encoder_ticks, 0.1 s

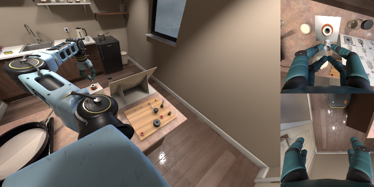R joints -31 147 33 94 -44 76 120, 485 -239 1285, 0 0 -100, 0 100 0, 112, tips 19 -66 131, 19 66 131, -19 66 131, -19 -66 131. L joints 75 127 -82 71 100 -89 136, 87 739 1183, 0 0 -100, 98 20 0, 15, tips 18 15 131, 19 -16 131, -19 -5 131, -19 7 131. Torso joints 878. Base. Head 58 45. Camera 95 71 1581, 38 60 -71, 85 -53 0
1691,3716,2418,3117,1548,2918,3414,112,19,-66,131,19,66,131,-19,66,131,-19,-66,131,2899,3489,1111,2856,3188,1039,3601,15,18,15,131,19,-16,131,-19,-5,131,-19,7,131,878,0,0,2048,2707,2559

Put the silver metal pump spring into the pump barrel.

1692,3715,2417,3118,1547,2918,3413,112,19,-66,131,19,66,131,-19,66,131,-19,-66,131,2915,3449,1066,2783,3187,1071,3561,0,18,11,129,19,-8,129,-19,2,128,-19,-1,128,878,0,0,2048,2706,2559
